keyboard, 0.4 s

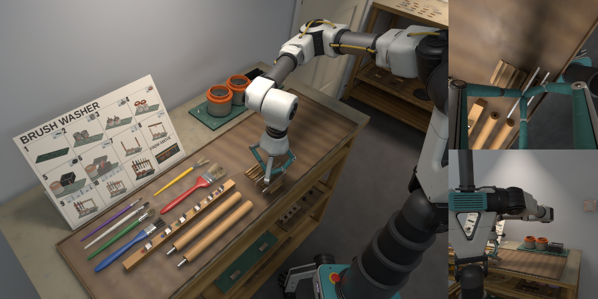R 154 823 671, 0 100 0, 70 0 -71, 3, tips 0 -9 167, 6 4 166, -6 4 167. Base. Camera 851, 1 72 70, 100 -2 0

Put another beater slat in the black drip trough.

> d10 r29 w45 k1 l1 x3
